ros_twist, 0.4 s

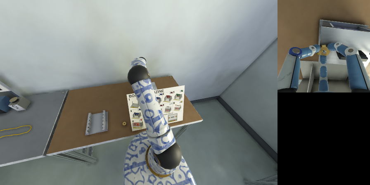R 621 -34 966, 0 1 -100, -48 -88 -1, 23, tips 0 -18 145, 19 9 145, -17 8 145. Base. Camera 16 132 1595, 64 -16 -75, -24 -97 0

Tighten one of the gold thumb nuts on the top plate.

twist: {linear: {x: 0.000, y: 0.002, z: 0.000}, angular: {x: 0.00, y: 0.00, z: 0.00}}
gripper: {position: 0.026}
thumb: {thumb_x: 0.000, thumb_y: -0.071, thumb_z: 0.040}
index: {index_x: 0.100, index_y: 0.028, index_z: 0.064}
middle: {middle_x: -0.081, middle_y: 0.063, middle_z: 0.071}
cmd_vel: {linear: {x: 0.000, y: 0.000}, angular: {z: 0.000}}
